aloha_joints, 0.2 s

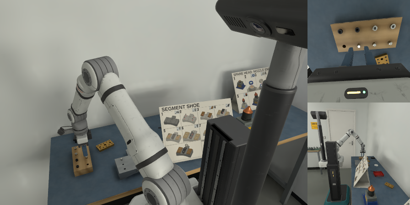R joints 67 42 100 0 38 -67, 280 -511 82, 0 0 -100, 2 -100 0, 28. Torso joints 588. Base. Camera 242 382 806, -31 -82 -47, -93 36 0
[1.163, 0.731, 1.737, -0.003, 0.670, -1.177, 0.26, 0.588, 0.000, 0.000, 0.000]

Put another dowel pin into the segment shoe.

[1.164, 0.754, 1.740, -0.003, 0.645, -1.187, 0.26, 0.588, 0.000, 0.000, 0.000]
